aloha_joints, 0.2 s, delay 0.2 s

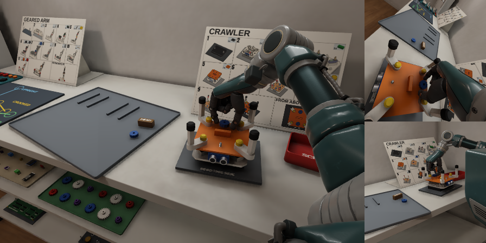R joints 85 23 -68 70 106 -82 -48, 593 18 80, 0 0 -100, -8 100 0, 18, tips 14 24 125, 15 70 126, 6 43 74, -10 40 65, -21 39 59. Torso joints 555. Camera 171 -230 377, 62 59 -53, 68 -73 -1
[1.488, 0.409, -1.191, 1.227, 1.858, -1.437, -0.840, 0.19, 0.014, 0.024, 0.125, 0.015, 0.070, 0.126, 0.006, 0.043, 0.074, -0.010, 0.040, 0.065, -0.021, 0.039, 0.059, 0.555]

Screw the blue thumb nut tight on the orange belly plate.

[1.488, 0.414, -1.191, 1.237, 1.853, -1.428, -0.819, 0.10, 0.015, 0.029, 0.124, 0.015, 0.063, 0.126, 0.006, 0.043, 0.074, -0.010, 0.041, 0.066, -0.021, 0.039, 0.060, 0.555]
